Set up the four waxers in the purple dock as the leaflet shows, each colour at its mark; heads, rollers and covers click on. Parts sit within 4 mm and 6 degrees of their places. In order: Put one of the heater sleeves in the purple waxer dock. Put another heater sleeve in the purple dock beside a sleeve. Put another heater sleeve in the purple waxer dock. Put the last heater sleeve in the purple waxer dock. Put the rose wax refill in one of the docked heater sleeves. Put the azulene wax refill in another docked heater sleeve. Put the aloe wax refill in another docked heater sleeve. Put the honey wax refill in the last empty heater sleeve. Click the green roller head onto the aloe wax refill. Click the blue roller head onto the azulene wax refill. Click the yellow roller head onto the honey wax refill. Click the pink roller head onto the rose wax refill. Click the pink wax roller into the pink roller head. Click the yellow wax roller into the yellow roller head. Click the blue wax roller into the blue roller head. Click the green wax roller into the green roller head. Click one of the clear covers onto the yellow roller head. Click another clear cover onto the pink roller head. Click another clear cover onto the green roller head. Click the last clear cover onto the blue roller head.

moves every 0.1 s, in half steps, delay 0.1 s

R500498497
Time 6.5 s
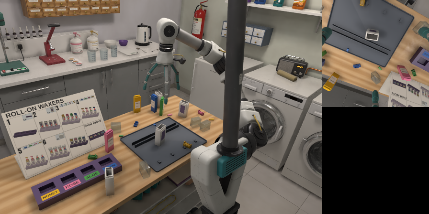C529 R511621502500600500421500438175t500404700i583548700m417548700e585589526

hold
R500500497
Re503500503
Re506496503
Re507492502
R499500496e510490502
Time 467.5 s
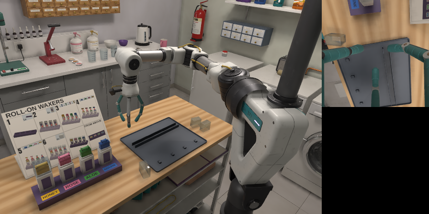C529 R476650479499600500495499600052t500468700i528516700m472516700e547583534

R599510576
R599510578499506499500
R597508577
R597508577501506499500
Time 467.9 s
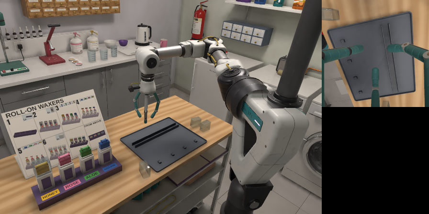C529 R494653493499600500498500600052t500468700i528516700m472516700e572573537

R597508577e628452478
R597508577500506500500e626460471
R597508577500506500500e621466464
R597508577500506500500e613470459
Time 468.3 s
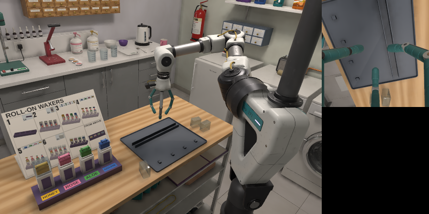C529 R511654508499600500501500600052t500468700i528517700m472516700e596563534

R597508577500504500500e605476455
R597510577500504500500e597482453
R599512576501506499500e590488451
R597518574e578496455
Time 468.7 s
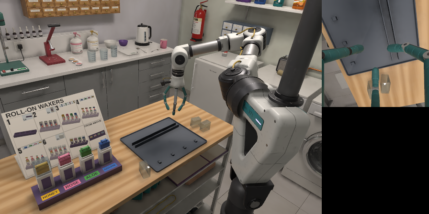C529 R529656522499600500504500600052t500468700i528517700m472516700e616558525

R594522574501504499500e569504457
R594530574500504500500e559510462
R593534573500506500500e552516466
R592534572e545518471
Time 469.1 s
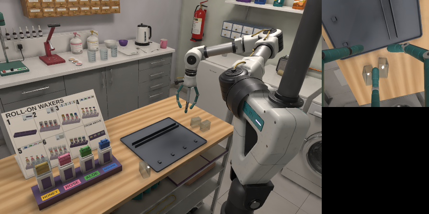C529 R547661536499600500507500600052t500468700i528517700m472516700e630558517

R589536569501504499500e536522478
R574542558e523526486
R556548545501502499500e514530496
R533550527e500528506
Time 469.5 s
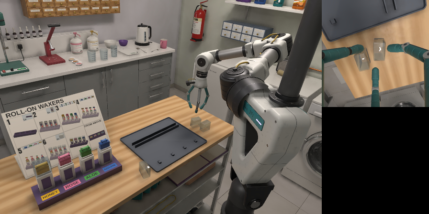C529 R563668549499600500510500600052t500468700i528517700m472516700e638561511

R518546513e488512513
R504536504e481498518
R500524500e480492517
R499514499e485496514
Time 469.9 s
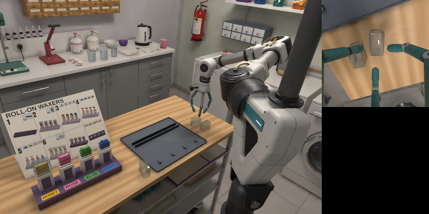C529 R568677553499600500510500599052t500468700i528517700m472516700e637563512

R500508497500502500500e489502509
hold
hold
hold
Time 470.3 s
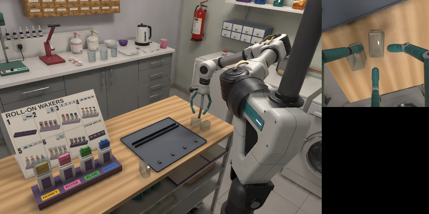C529 R568679553499600500511500599052t500468700i528517700m472516700e636562513

hold
hold
R497498497
R494498497
R493498496
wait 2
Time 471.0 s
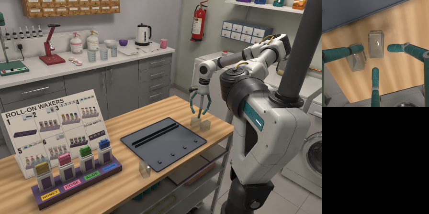C529 R567679553499600500511500599052t500468700i528517700m472516700e636562513

hold
hold
R497502497
R497506497
R496508499
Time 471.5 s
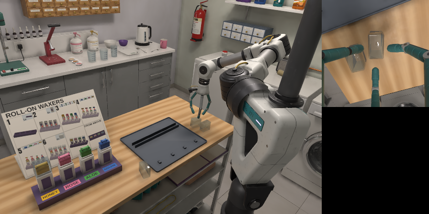C529 R567680553499600500511500599052t500468700i528517700m472516700e635562513

R497508500501498499500
R499508499
R497508497
R497508497
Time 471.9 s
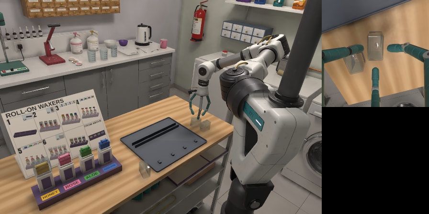C529 R567681553500600500510500599052t500468700i528517700m472516700e635563514

R496508499
R496508499
R497508497
R498508496
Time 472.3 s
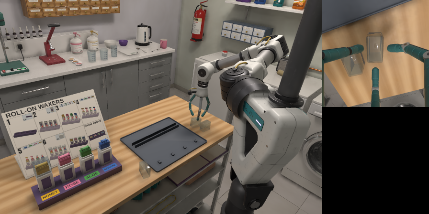C529 R566683553500600500510500599052t500468700i528517700m472516700e634563515

R500510497
R500510497
R500510497
R497508497
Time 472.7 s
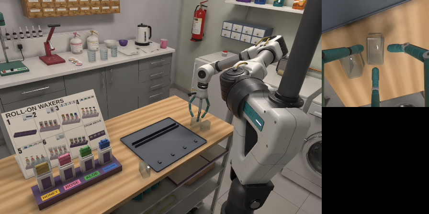C529 R566686553500600500510500599052t500468700i528517700m472516700e633564516

R497508497
R497508497
R500508497
R500506497
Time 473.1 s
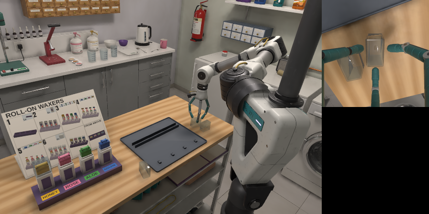C529 R566688553500600500510500599052t500468700i528517700m472516700e633565516

R497504497
R497504497
hold
hold
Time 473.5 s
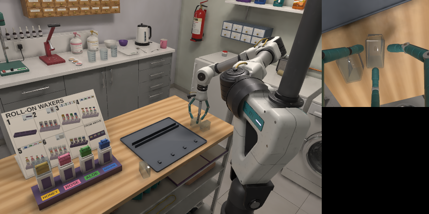C529 R566689553500600500510500599052t500468700i528517700m472516700e632566517

hold
Rt500502500i498499500m502499500
Rt500501500
Rt500507499i490494498m509494498
Rt500503500i497498500m503498500
Rt500507499i492495498m508495498
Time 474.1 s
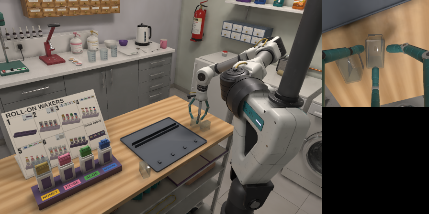C529 R566689553500600500510500599045t500470699i525515699m475514699e632566517

Rt500511497i487492496m513492496
Rt500509498i489493497m511494497
Rt500505498i493496498m506497498
Rt500505499
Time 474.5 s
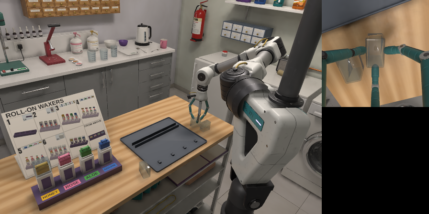C529 R566689553500600500510500599036t500474699i521512699m479512698e632566517

Rt500511497i486491495m513492496
Rt500517495i479487492m521488492
Ri479487492
Rm520488493
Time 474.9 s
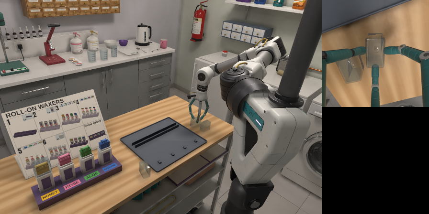C529 R566689553500600500510500599035t500475698i521512698m480511698e632566517

Ri479486492
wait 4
R498494496
R498486496
R497470497e503498497
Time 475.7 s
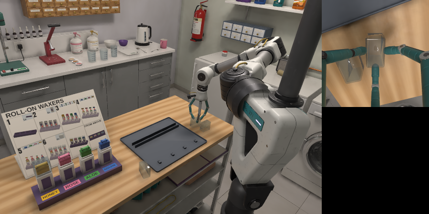C529 R566689553500600500510500599035t500475698i521512698m481511698e632566517

R496452496e505490494
R493428496e508478488
R490408493e506466487
R477406484e501466490
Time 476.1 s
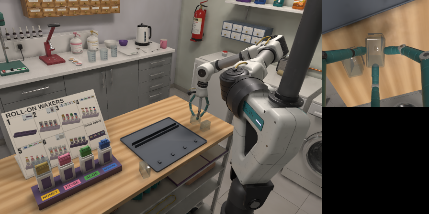C529 R566682553500600500510500599035t500475698i521512698m481511698e634563515

R464416471499498499500
R447436455499496499500
R432450441499494499500
R423458433500494500500
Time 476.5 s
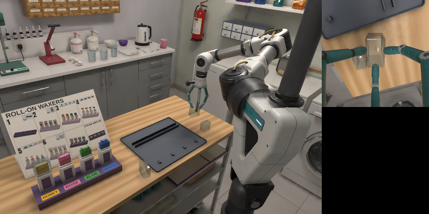C529 R560666549500600500509500600035t500475698i521512698m481511698e634556513

R421460429500494500500e460492526
R421460429500494500500
R421462429500492500500
R420464431
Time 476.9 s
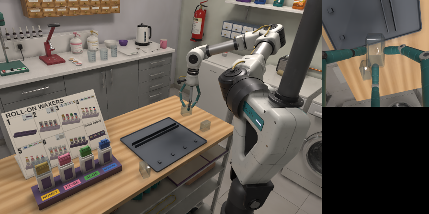C529 R547659537500600500505500600035t500475698i521512698m481511698e627552517

R420464431499494501500i479485492m519489494
R421464429497494500500e438508539
R421462429497492500500e434514537
R420464428500494500500e427516539
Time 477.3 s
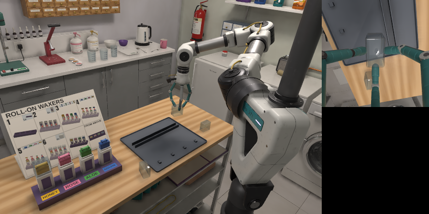C529 R532653525500600500501500600034t500475698i521512698m481511698e617551522

R420468428500494500500
R420476428500494500500
R418482429499494501500
R417488428499494501500
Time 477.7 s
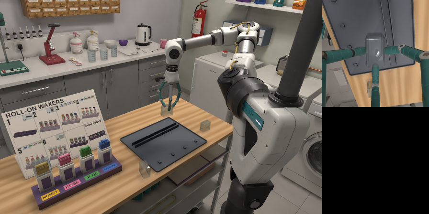C529 R518647512501600500497500600034t500475698i521512698m481511698e603554529

R415488426499494501500
R417490425500494500500
R417490425500494500500
R417490425
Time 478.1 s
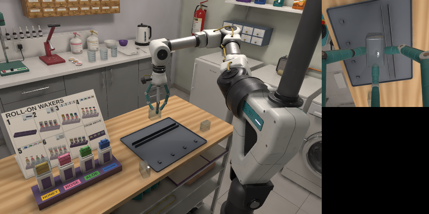C529 R503646500500600500493500600034t500475698i521512698m481511698e583561535

R417490425501496501500
R418490426501494501500
R418488426
R418486426499494501500
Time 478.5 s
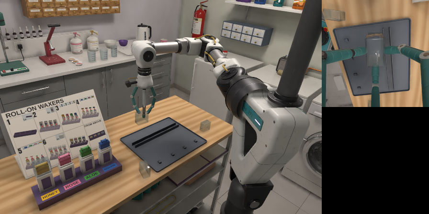C529 R487644487501600500490500600034t500475698i521512698m481511698e560575537

R420486425499494501500e385568463
R422486425500494500500e387556455
R422486425501494501500
R421488426
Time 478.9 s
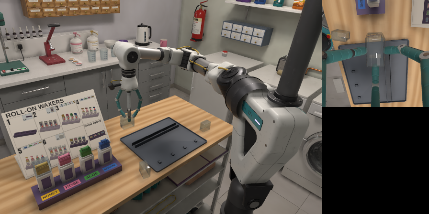C529 R472642474501600499486501599034t500475698i521512698m481511698e538589530

R421490426500496503500e405524441
R421494426500496503500e413506441
R421496426e419488443
R420496425e423486439
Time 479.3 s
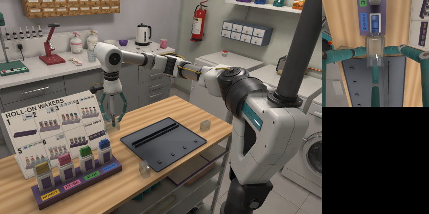C529 R457641461501600499484501599034t500475698i521512698m481511698e519594519

R421498426500498503500e427484437
R421498423e431482433
R421502426502498504500e436486431
R421502426
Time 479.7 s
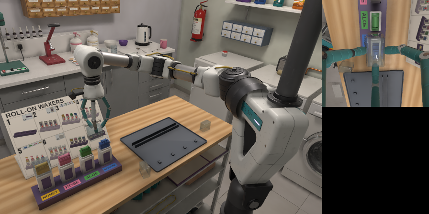C529 R442641447500600499482501598034t500475698i521512698m481511698e504591507

R425504427500498503500
R429504433
R436508440499498504500
R448510453
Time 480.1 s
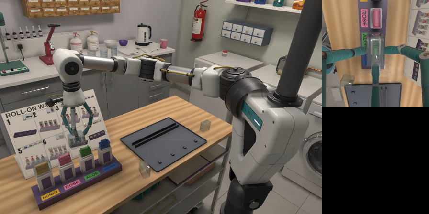C529 R427642435500600500481500598034t500475698i521512698m481511698e493590492

R463512464
R475510477
R485506484
R492502490t501516496i478485491m517489493
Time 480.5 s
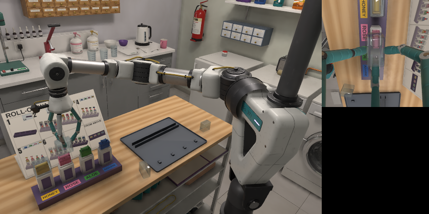C529 R419645428499600499481500598034t500475698i521512698m481511698e488590483

R497500492
hold
hold
hold
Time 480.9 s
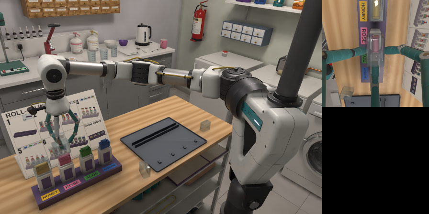C529 R417646426498600499481500598034t500475698i521512698m481511698e487590482

hold
hold
R506498500
R508498500
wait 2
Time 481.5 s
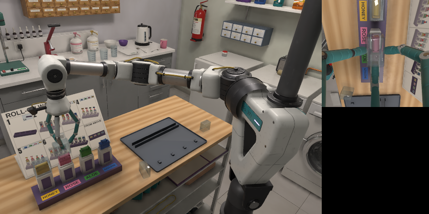C529 R418646427498600499481500598034t500475698i521512698m481511698e487590482

hold
R503496497501500499500
R504498498
R503502500
R503506500500502500500
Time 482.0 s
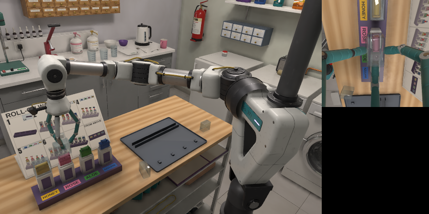C529 R418646427499600500481500598034t500475698i521512698m481511698e487590482

R503506503t501516496i478484491m516490494
R503506500500502500500
R503506500501502499500
R504508498
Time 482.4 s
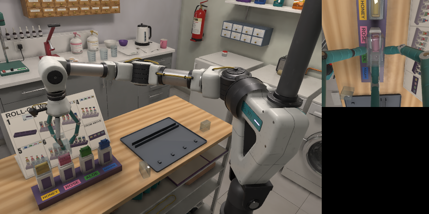C529 R418647427499600500482500598034t500475698i521511698m481510698e488591482

R503508500
R503508500
R503508500
R503510497
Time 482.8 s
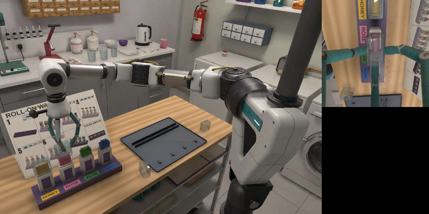C529 R418649427500600500483500598034t500475698i521511698m481510698e488591482

R503510497
R503510497t501517495i478484491
R503508500
R503508500
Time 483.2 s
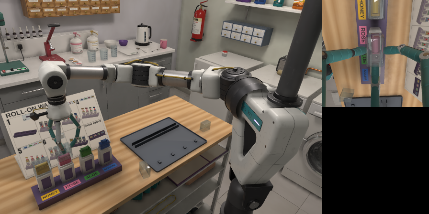C529 R418652427500600500483500598034t500475698i521511698m481510698e488592482

R503510500
R504510498
R504510498
R504508498
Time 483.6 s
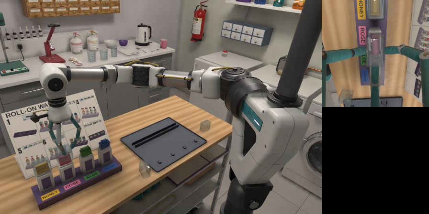C529 R418654428500600500483500598034t500475698i521511698m481510698e488593482

R501510499
R501508499
R503506497t501517496i478483491m515491495
R503504497
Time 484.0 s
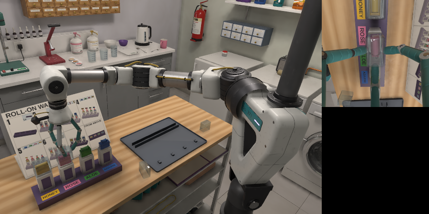C529 R418656428500600500483500598034t500475698i521511698m481510698e488594483

R503504497
hold
hold
Rt501517495
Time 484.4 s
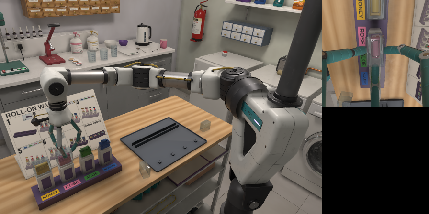C529 R418657427500600500483500598034t500475698i520511698m481510698e488595482

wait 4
R503498497
hold
R503500497
hold
R501502499
hold
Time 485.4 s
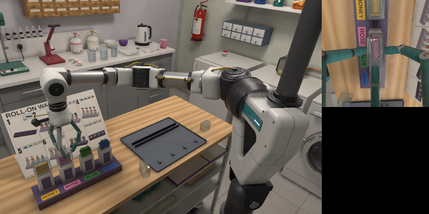C529 R418658427500600500483500598034t500475698i520511698m481510698e488595482

R504502498
R504500498
R504502498
R501502499
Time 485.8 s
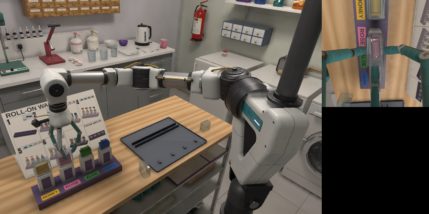C529 R418658427500600500483500598034t500475698i520511698m481510698e488595482

hold
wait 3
R503498497
R503500497
R503502497t501518495i478482491m515492495
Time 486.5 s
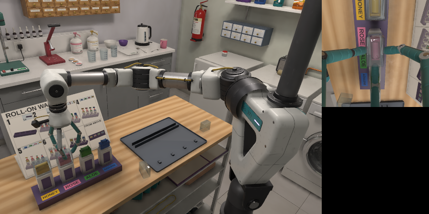C529 R418659427500600500483500598034t500475698i520511698m481510698e488596482

hold
R503500500
R503502500
R503504500
hold
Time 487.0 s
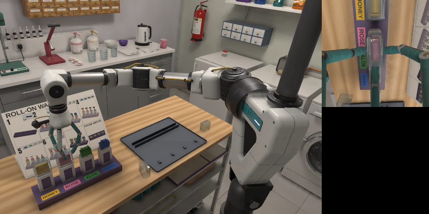C529 R418660427499600500483500598034t500475698i521511698m481511698e488596482

R501504499t501518495i479483491
R501504499
R503506497t501517495
hold
R503508497
R501510499
Rt501517496i480483492
R501512499t501516496i481483492
